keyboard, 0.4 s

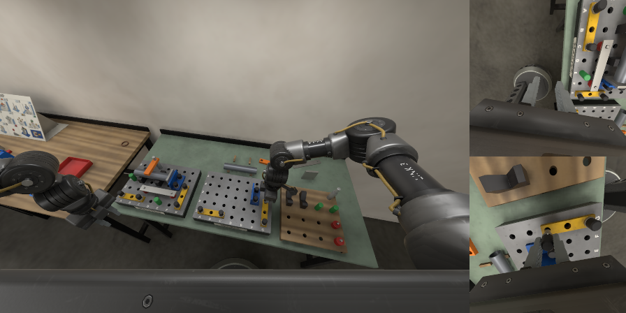R 153 691 311, 0 100 0, -19 0 -98, 22. L -449 584 184, 0 100 0, 42 0 91, 32. Base. Head 0 51. Camera 811, 0 78 63, 100 0 0

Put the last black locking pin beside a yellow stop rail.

R> f8 x13
